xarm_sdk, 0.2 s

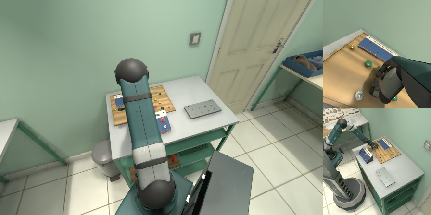R 484 -376 7, 9 8 -99, 60 -80 0, 4, tips 17 33 106, 18 61 108, 6 43 74. Base. Head -60 46. Camera -20 103 748, 35 -60 -72, -87 -50 0
arm.set_servo_cartesian([483.8, -375.8, 6.9, -179.8, -6.9, 37.1])
arm.set_gripper_position(34)
arm.move_thumb(17.5, 33.1, 106.1)
arm.move_index(18.3, 60.8, 107.7)
arm.move_middle(6.5, 43.3, 74.4)
base.move(0.0, 0.0, 0.0)
head.move(-60.1, 45.9)

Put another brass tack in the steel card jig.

arm.set_servo_cartesian([486.0, -375.4, 3.1, -179.8, -7.0, 37.2])
arm.set_gripper_position(37)
arm.move_thumb(17.5, 32.9, 106.2)
arm.move_index(18.3, 60.7, 107.6)
arm.move_middle(6.4, 43.4, 73.8)
